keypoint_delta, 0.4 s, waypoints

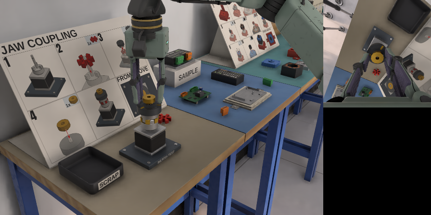R -32 315 700, 0 100 0, -98 0 19, 37. Camera 1322, 0 45 89, 100 1 0

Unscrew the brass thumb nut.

R500501500472500461529500540
